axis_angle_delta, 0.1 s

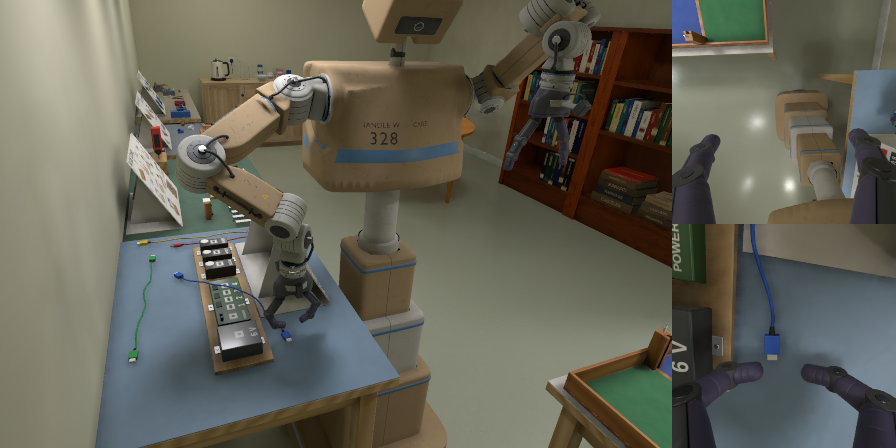R 243 -341 41, 0 0 -100, -11 99 0, 33, tips 0 -27 130, 0 23 130. L 380 152 450, 0 0 -100, 0 -100 0, 126, tips 0 75 146, 0 -74 147. Base. Camera 1049 -574 705, -84 34 -43, 36 93 4

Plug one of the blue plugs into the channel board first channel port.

right position: 0.0 0.0 0.0; rotation: 0.68 -0.14 0.72 0.1; gripper: 3.4; thumb: 0.0 0.1 0.2; index: 0.0 -0.2 0.0
left position: 0.0 0.0 0.0; rotation: -0.89 -0.43 0.12 0.1
base: 0.0 0.0 0.0
